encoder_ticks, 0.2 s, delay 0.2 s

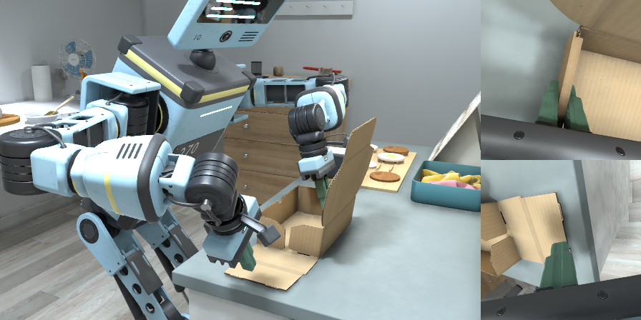R joints 110 82 -82 98 118 -78 15, 461 -412 50, 4 52 -85, -4 -85 -53, 0. L joints 125 10 -96 102 -104 84 -91, 491 -28 39, 29 -2 -96, -6 -100 0, 9. Torso joints 356. Base. Camera 780 -1100 447, -42 87 -27, 90 44 1
3302,2979,1120,3163,3396,1160,2223,0,3465,2167,961,3204,861,3002,1017,9,356,0,0,2048

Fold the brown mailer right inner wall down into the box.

3296,2978,1119,3153,3401,1157,2212,0,3461,2169,957,3207,857,2998,1017,0,356,0,0,2048
